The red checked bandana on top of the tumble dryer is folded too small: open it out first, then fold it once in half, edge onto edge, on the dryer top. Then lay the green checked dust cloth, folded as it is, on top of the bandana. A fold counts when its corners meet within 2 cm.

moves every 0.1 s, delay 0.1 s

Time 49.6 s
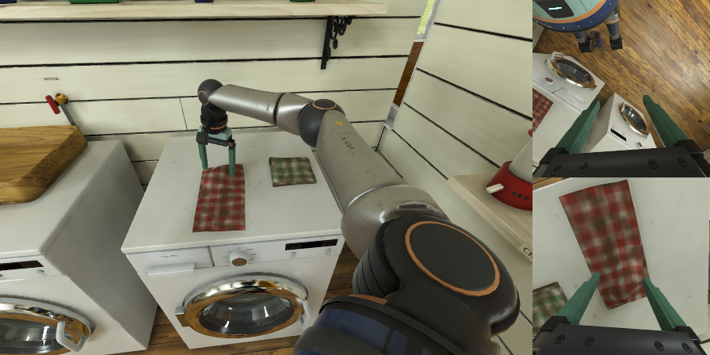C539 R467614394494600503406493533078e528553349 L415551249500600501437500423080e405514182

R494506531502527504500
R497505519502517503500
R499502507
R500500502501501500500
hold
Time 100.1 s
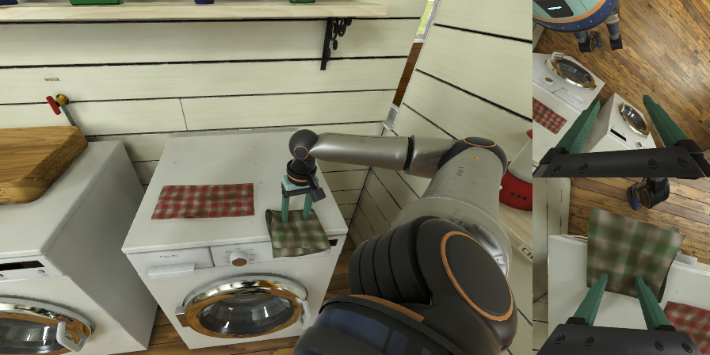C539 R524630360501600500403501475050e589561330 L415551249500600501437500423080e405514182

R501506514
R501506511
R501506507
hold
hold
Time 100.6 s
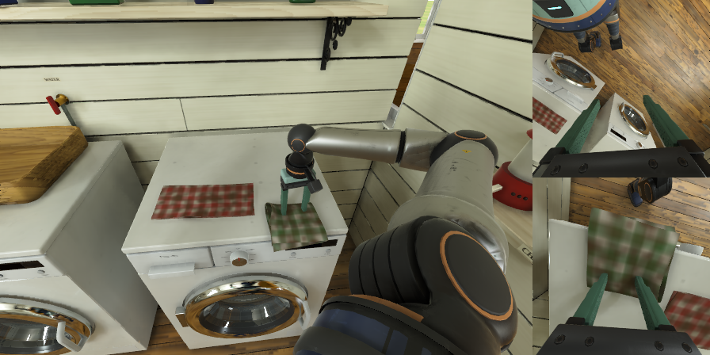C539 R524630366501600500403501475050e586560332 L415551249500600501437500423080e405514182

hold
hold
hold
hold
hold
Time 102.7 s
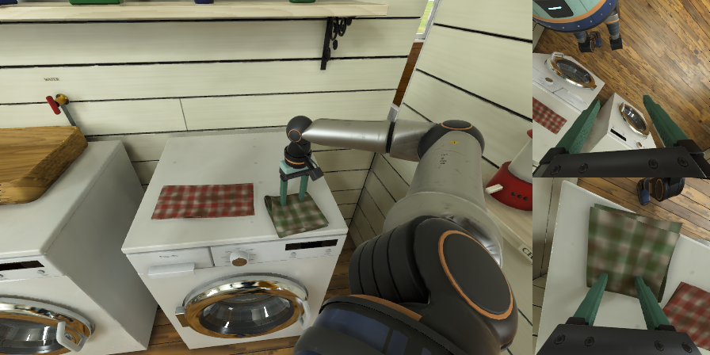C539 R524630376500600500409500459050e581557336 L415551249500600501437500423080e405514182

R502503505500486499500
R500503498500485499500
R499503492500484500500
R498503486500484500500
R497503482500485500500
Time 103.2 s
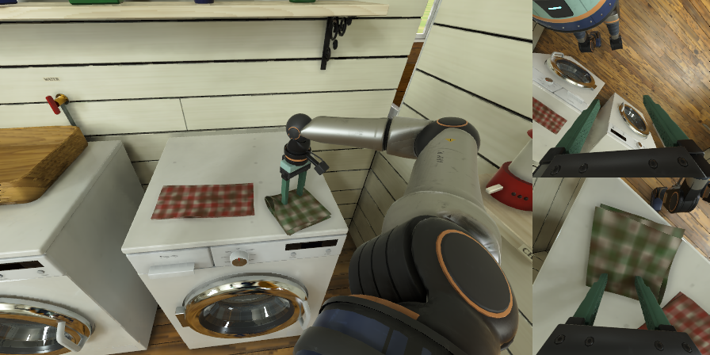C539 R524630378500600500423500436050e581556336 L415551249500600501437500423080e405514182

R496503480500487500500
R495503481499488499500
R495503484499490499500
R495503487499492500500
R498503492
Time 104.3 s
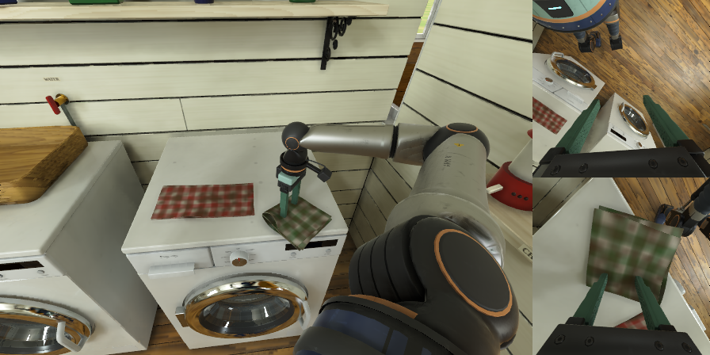C539 R521629366501600501443501418050e584558334 L415551249500600500437500423080e405514182

R497476479510502492500
R496480474511503490500
R495485471512503489500
R494492469512503489500
R494497467512503489500
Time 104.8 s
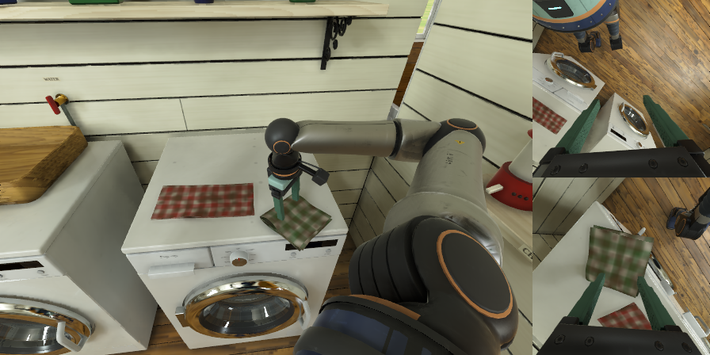C539 R519617355515597518442523422064e581556336 L415551249500600500437500423080e405514182

R495503468512503490500e459483521
R496509470512503490500e447482521
R496516475512503490500e437489519
R497520480512504489500
R498522486511504489500
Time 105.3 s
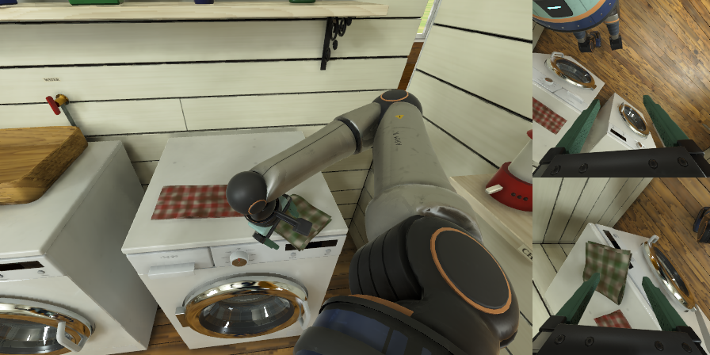C539 R516620338535585540446553434078e556548347 L415551249500600500437500423080e404514182

R499523491511504490500
R499521495512503490500
R499517498512502491500
R500511499507502494500
hold
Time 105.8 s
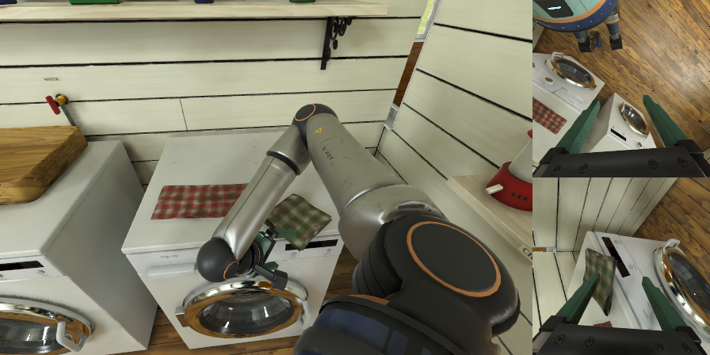C539 R515631334552565555455576452078e525556348 L415551249500600500437500423080e405514182

hold
hold
R506501507
R513503514
R517503518
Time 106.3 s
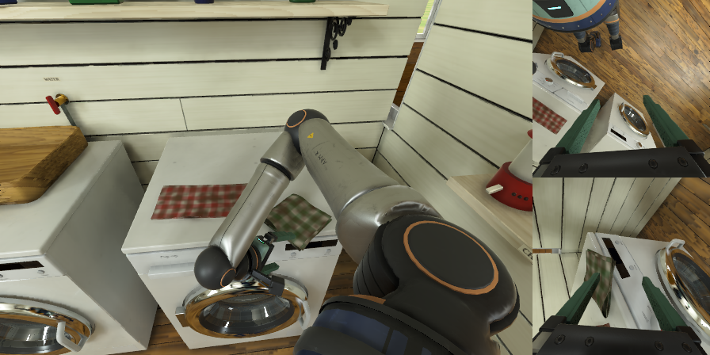C539 R516632335554564555456577454078e524557348 L415551249500600501437500423080e405514182

R518502518
R517501517e526494502
R515501516e523492501
R513501514
R511500511500499500487
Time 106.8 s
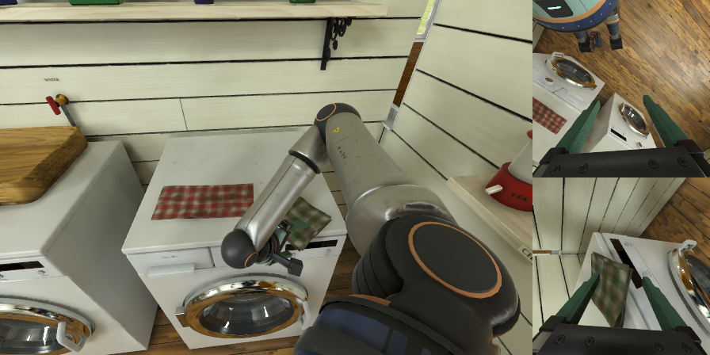C539 R525633344554564555456577454078e538554350 L415552249500600501437500423080e404514182

R505498506
R500498500501500500477
R497498497
R497498496500500500482
R497497497
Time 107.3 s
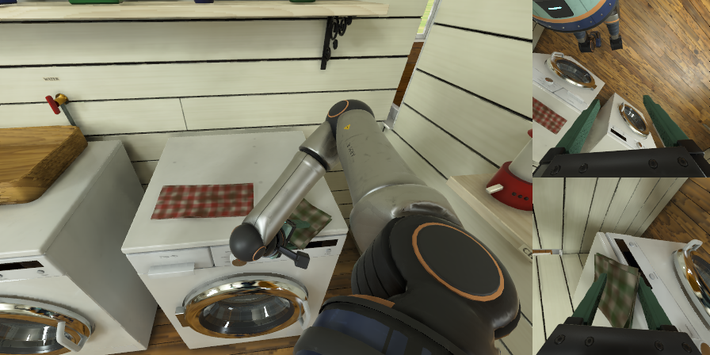C539 R527632347554563556456577454052e542553349 L415551249500600501437500423080e405514182

R496497497500500500483
R496498496
R497498496500500500483
R497498497
R496498497500500500483
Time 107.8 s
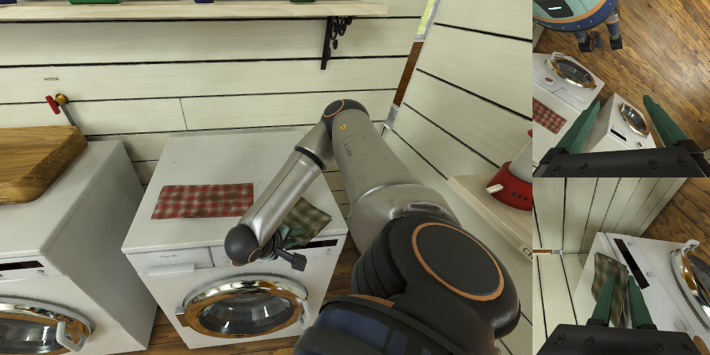C539 R526631345553564556456577454017e540553349 L415551249500600500437500423080e405514182

R497498496
R497498496
R498496498
R499492500
R498482503
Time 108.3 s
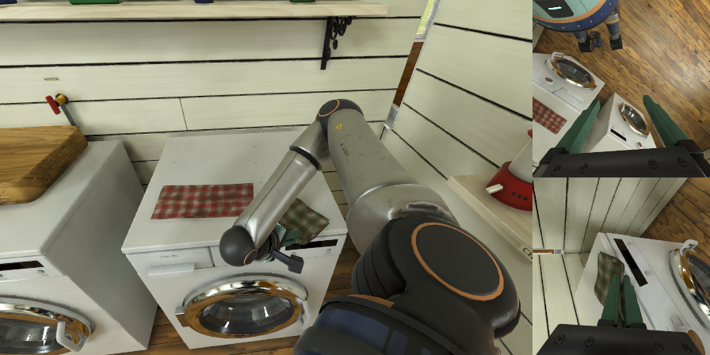C539 R524629343554563556457578454005e538553349 L415551249500600501437500423080e405514182

R498473505
R499480504
R500493501
hold
hold
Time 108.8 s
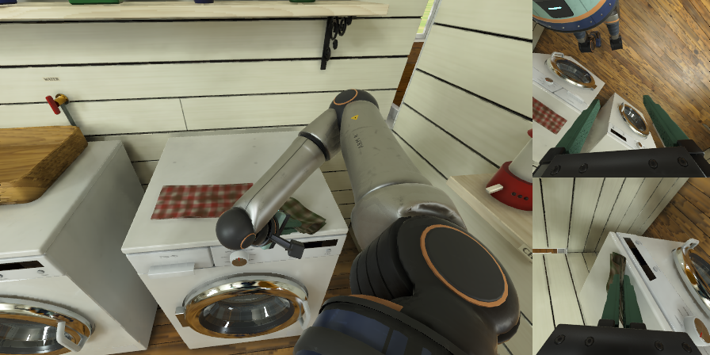C539 R523620344553564555456577454005e542549349 L415551249500600501437500423080e404514182

R500500500
R499491502e504493500
R498473506e511481498
R497459510e515470495
R496455512e513465492
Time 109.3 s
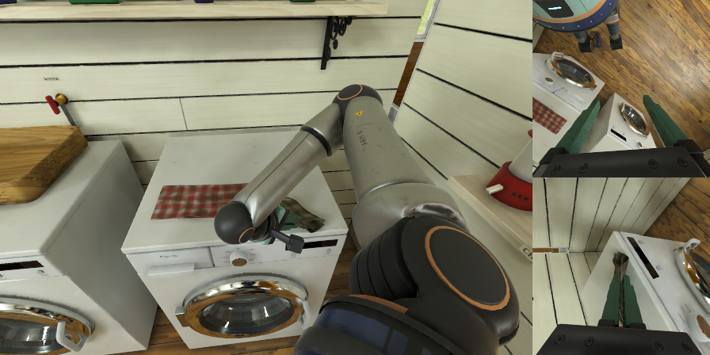C539 R523615346553564555456577453005e545545348 L415551249500600500437500423080e405514182

R492454515e509464490
R487456518501498499500e506468490
R480459522501495500500e502473490
R472466525500490500500e498481493
R466474527500487500500e491486495
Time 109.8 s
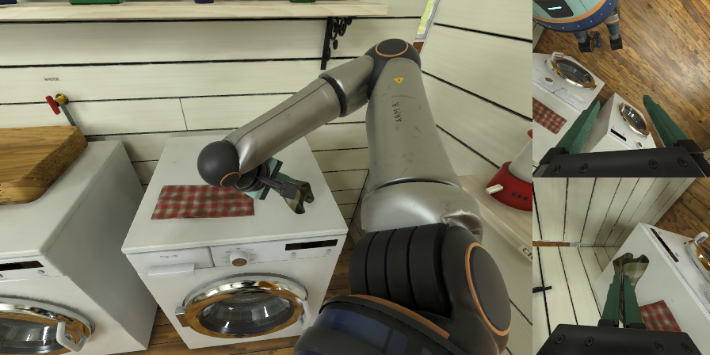C539 R517591355551564557457577452005e550528343 L415551249500600500437500423080e404514182

R460481527501486500500
R457488526501486500500
R456493525501486500500
R457497524501486500500e479495498
R457500522501486500500e479496498
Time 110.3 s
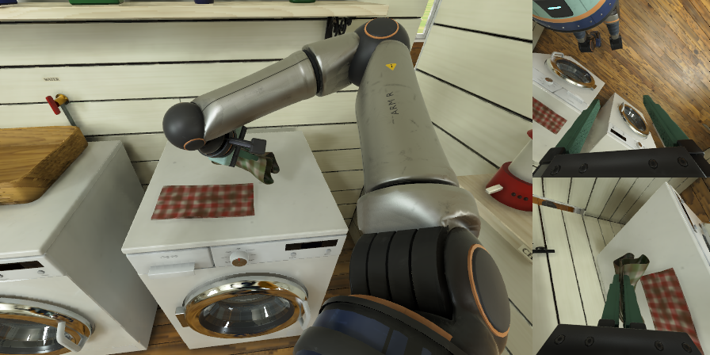C539 R496582369537564568470577443005e541523342 L415551249500600500437500423080e405514182

R457502520500486500500e480499499
R458503518500486501500e482504501
R460504517500486501500e486511504
R462506516500486501500e488514505
R465506515501486500500e491516506
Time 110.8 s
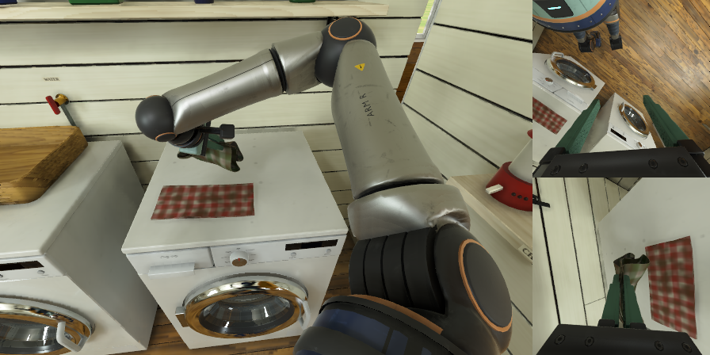C539 R473583379519564575485577438005e530524342 L415551249500600501437500423080e405514182

R467506513501486500500e492515505
R470507510500486501500e494510503
R473507508500486501500
R480505505500489500500
R490503502500494500500
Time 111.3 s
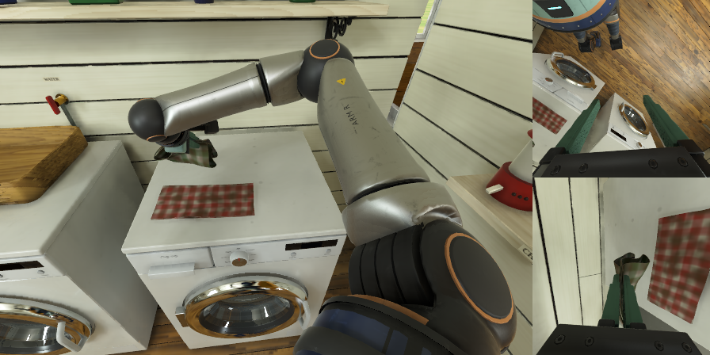C539 R456586386499564577501577436005e526530344 L415551249500600501437500423080e405514182

hold
R500500500
hold
hold
hold
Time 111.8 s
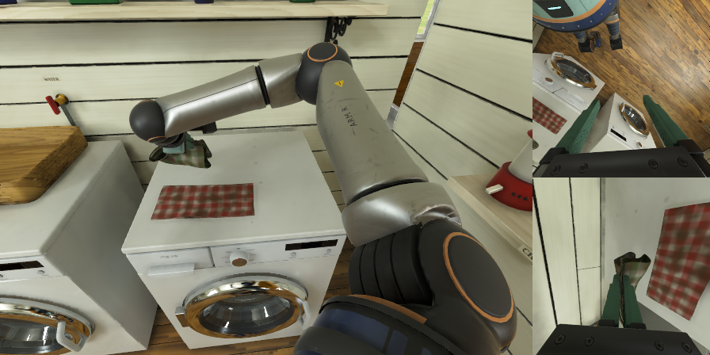C539 R453587386495564577504577436005e525530344 L415551249500600500437500423080e405514182

hold
hold
hold
R504510508
R508520515
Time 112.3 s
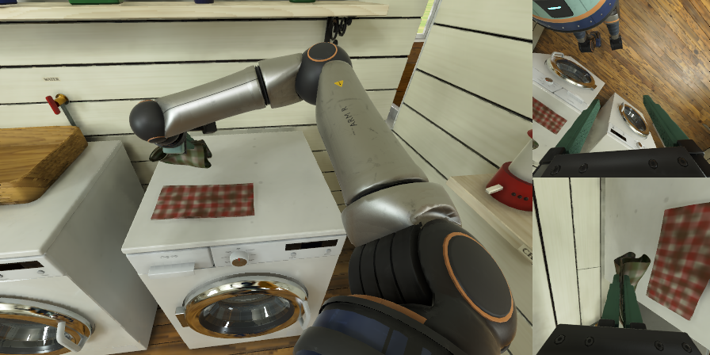C539 R453587387495564577504577436005e525530344 L415551249500600501437500423080e405514182

R511526516e510520508
R511527512
R511529503
R512530495
R512528488
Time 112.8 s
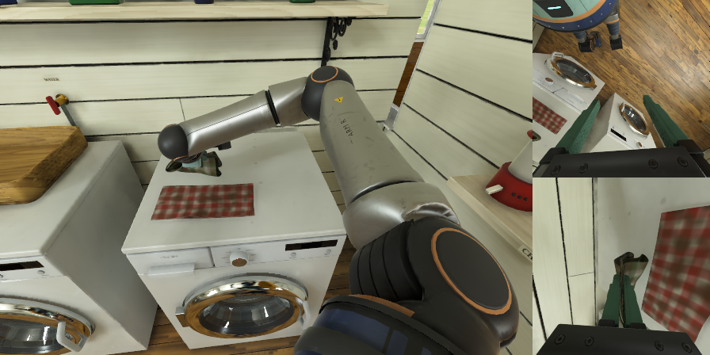C539 R459602392495564577504577436005e529539347 L415552249500600501437500423080e404514182

R511525483e506515503
R511523478e505516503
R509520477
R508518476
R508518476
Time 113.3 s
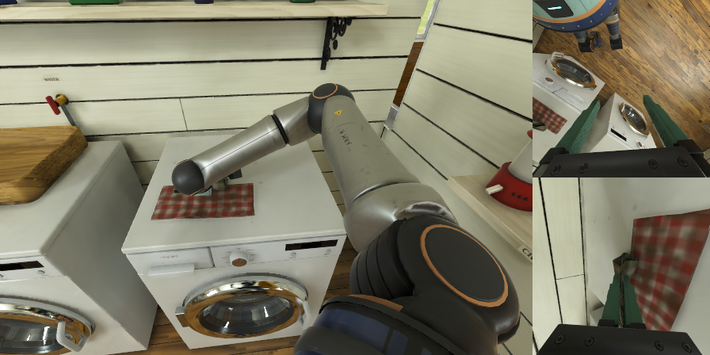C539 R465615381495564577504577436005e532546349 L415551249500600501437500423080e404514182

R507518477
R506517479
R505515481
R505515483
R504514486
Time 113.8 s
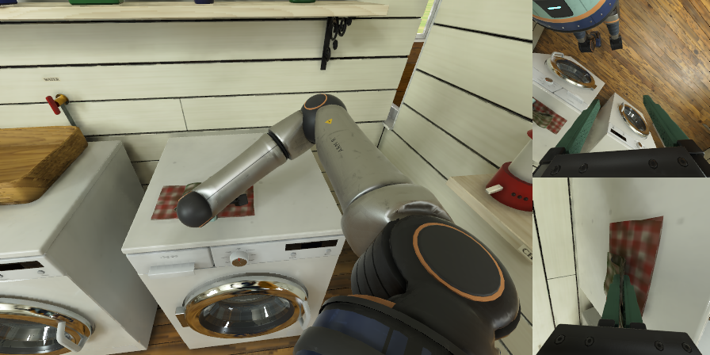C539 R468624370495564577504577436005e529551349 L415551249500600500437500423080e404514182

R503513488
R502508493
hold
hold
hold
R500499502499500499510
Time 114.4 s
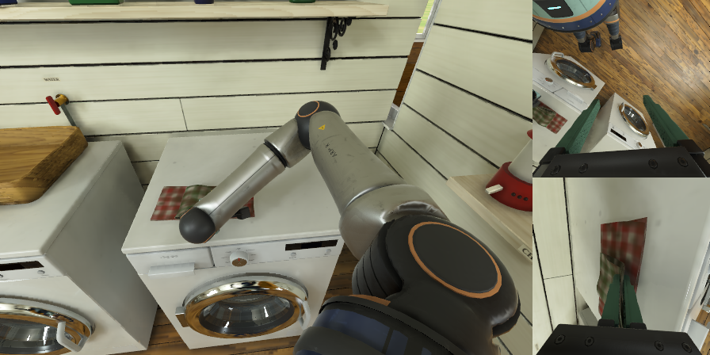C539 R469628366495563577504577437005e527554349 L415551249500600501437500423080e404514182

R500497503499500500525
R499495504
R499493504e502492500
R500495501e498494499
R500498496e499498500
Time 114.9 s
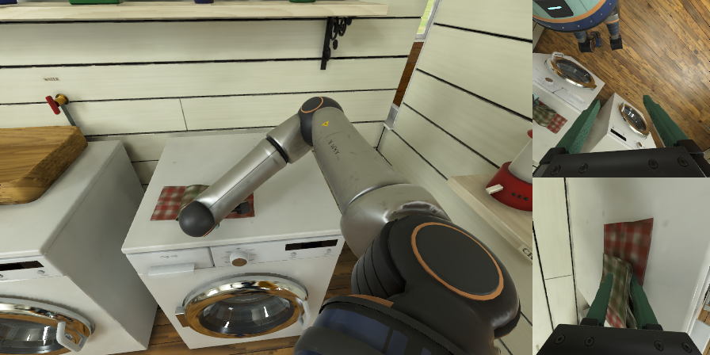C539 R469625367495564577504577436030e528552349 L415551249500600500437500423080e404514182

R501500488
R501500482
R501499479
R502497478500500500540
R506488477499500500540
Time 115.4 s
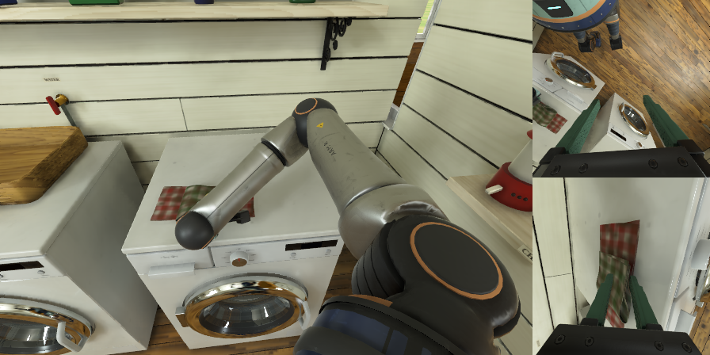C539 R470625359495564577504577436030e526552348 L415552249500600500437500423080e404514182

R510479479497501500540
R515470487490503502537
R518466497482505504500
R520466505478506506500
R521468510478506506500
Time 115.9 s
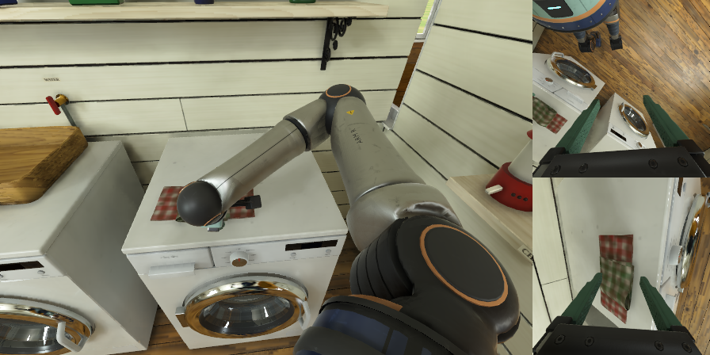C539 R477611353495577563498563423074e537547349 L415552249500600501437500423080e404514182

R522471515478506505500
R522472518478506505500
R520477518478505505500
R518481517478505505500
R516484516478506506500
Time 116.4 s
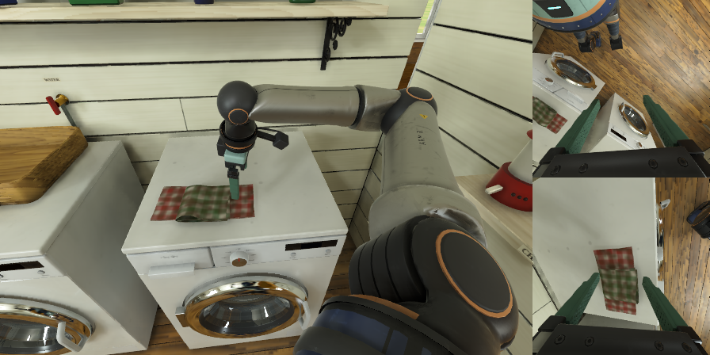C539 R489595362491597522482521404079e566547344 L415552249500600501437500423080e404514182

R514488514480506505500
R508493509487503503500
R503498503
hold
hold
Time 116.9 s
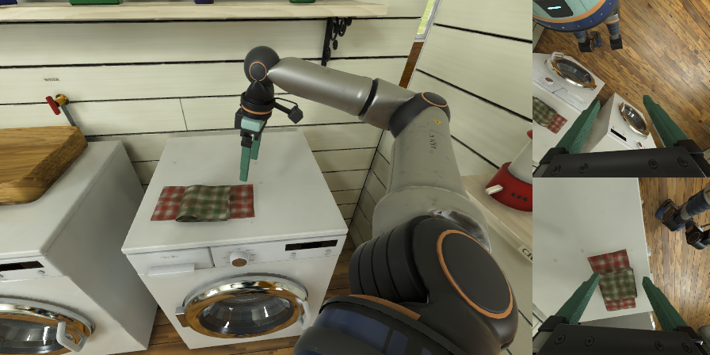C539 R493592366486599503477500403079e569548343 L415552249500600501437500423080e404514182

hold
hold
hold
hold
hold
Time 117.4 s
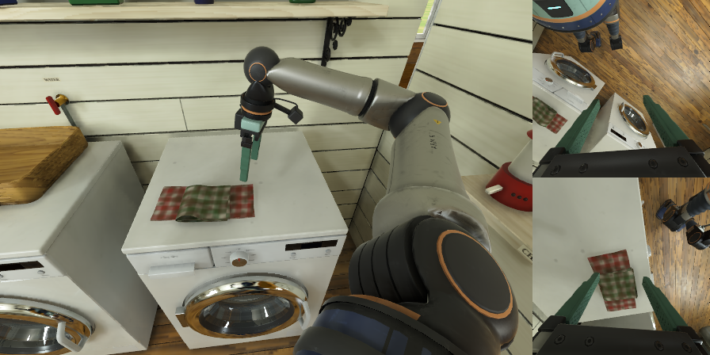C539 R493592366486599504477500403079e569548343 L415552249500600501437500423080e404514182

hold
hold
hold
hold
hold
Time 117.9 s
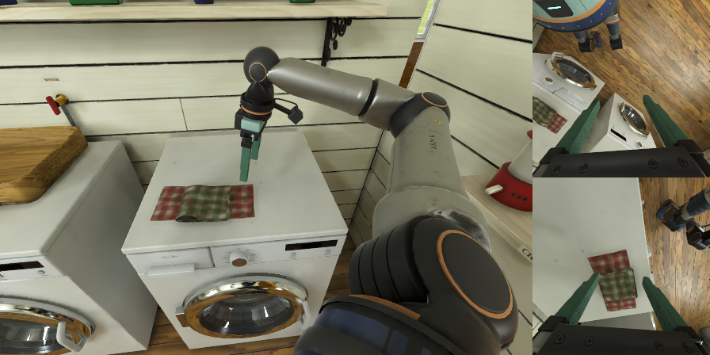C539 R493592366486599504477500403079e569548343 L415552249500600501437500423080e404514182

done
